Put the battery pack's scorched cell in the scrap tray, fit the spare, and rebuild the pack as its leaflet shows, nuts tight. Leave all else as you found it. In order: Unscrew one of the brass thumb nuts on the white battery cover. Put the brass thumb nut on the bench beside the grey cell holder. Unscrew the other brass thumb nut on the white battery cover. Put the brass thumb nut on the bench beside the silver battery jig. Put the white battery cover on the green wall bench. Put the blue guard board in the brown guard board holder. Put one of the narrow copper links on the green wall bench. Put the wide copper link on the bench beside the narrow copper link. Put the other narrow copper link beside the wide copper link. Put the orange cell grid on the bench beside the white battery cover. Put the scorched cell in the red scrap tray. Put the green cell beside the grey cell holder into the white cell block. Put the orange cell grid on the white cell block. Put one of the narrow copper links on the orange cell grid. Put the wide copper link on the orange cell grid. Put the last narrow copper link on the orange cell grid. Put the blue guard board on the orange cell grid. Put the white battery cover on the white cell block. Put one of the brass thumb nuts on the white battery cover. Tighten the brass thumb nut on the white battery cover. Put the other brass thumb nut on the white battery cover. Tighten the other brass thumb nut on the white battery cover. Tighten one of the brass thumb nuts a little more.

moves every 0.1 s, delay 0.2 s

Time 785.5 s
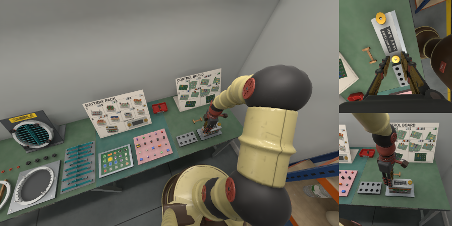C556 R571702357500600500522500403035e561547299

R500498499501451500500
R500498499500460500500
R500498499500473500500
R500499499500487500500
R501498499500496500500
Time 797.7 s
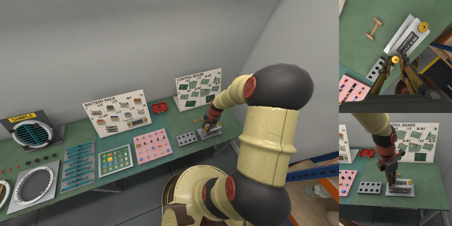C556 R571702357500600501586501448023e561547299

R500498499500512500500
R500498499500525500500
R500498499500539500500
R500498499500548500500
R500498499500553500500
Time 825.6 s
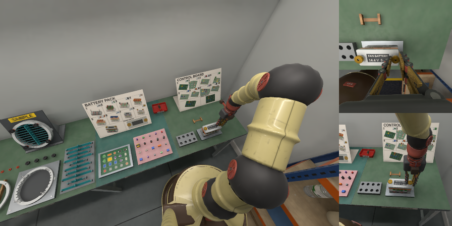C556 R599702366499600500596501528024e574551306

R500497500500516499500
hold
hold
hold
R500496499500501500515
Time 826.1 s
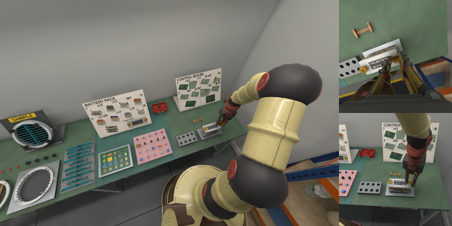C556 R599702366499600500600501501023e574551306

hold
hold
hold
hold
hold
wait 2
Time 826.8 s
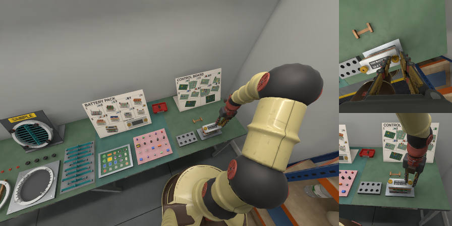C556 R599702366499600500600501500038e574551306

hold
R499499499
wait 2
R499493499
R498487499
R499482499501499500500
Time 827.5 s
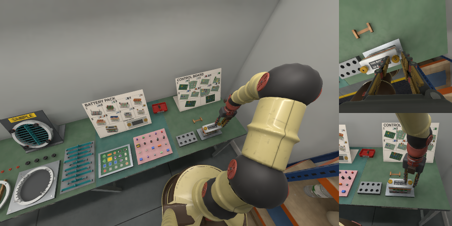C556 R599702366499600500600501500038e574551306

R499481498500498500540
R499476496500496500540
R498472494500494500540
R498470491500492500540
R497469490500491500540
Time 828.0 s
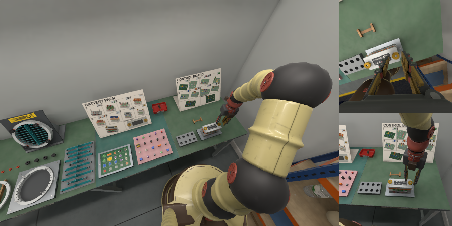C556 R598693365499600500600501504038e571546299

R496470487500491500540
R494472485500491500540
R494474482499491500540
R494474482499491500540
R495476481499492500536
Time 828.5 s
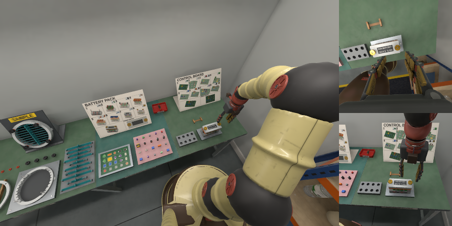C556 R597678360499600501598500520070e566538287

R495479483499493501500
R496486488499495501500
R498491493
R499496496500499500500
hold
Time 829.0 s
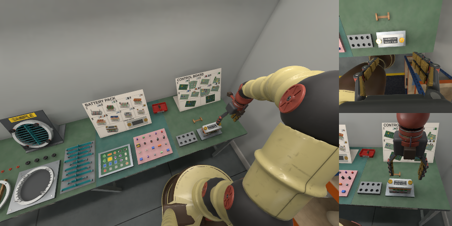C556 R595669353499600500595501531110e562534278

hold
hold
hold
hold
hold
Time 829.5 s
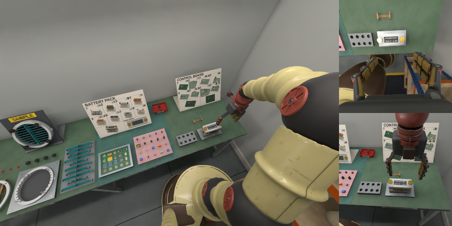C556 R595668352499600500595501532110e562534277

hold
hold
hold
hold
hold
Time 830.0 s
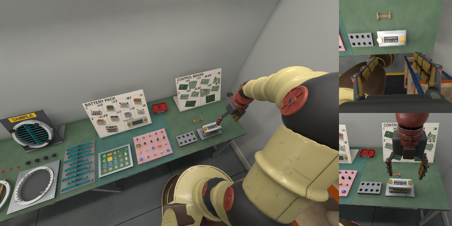C556 R595668352499600500595501532110e562534277

done
